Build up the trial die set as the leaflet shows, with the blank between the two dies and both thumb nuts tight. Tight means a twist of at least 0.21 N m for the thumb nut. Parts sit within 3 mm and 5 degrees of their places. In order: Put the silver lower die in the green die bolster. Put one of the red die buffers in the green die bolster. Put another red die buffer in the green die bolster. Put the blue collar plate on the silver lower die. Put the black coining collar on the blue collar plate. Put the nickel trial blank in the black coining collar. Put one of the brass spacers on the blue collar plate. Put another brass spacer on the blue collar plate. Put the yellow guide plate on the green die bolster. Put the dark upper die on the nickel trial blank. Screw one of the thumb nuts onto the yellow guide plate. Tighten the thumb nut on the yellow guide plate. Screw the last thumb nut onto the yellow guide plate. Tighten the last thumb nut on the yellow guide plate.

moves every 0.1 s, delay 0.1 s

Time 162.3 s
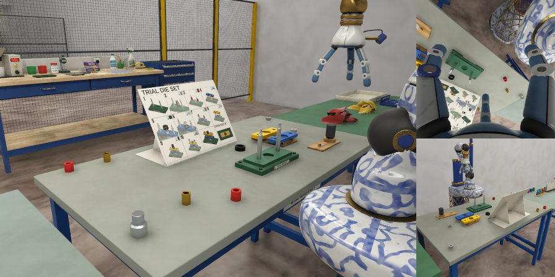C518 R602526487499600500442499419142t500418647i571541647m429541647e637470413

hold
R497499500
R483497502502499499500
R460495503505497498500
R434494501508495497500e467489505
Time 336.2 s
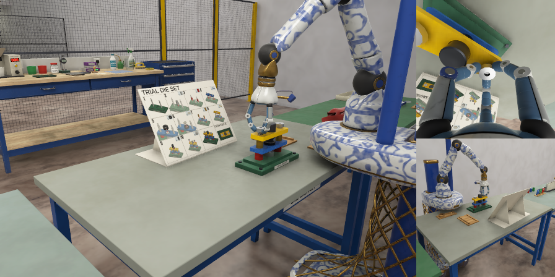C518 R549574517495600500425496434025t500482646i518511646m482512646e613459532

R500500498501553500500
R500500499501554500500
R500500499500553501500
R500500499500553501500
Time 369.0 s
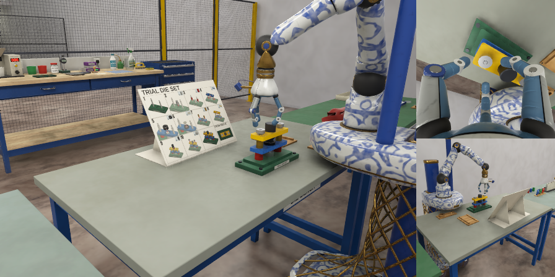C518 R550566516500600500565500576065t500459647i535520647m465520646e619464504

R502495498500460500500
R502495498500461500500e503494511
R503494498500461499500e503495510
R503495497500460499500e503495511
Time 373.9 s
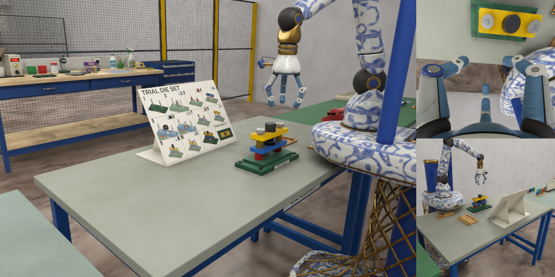C518 R563547503500600500594500535070t500457647i537522647m463522646e630452537

done
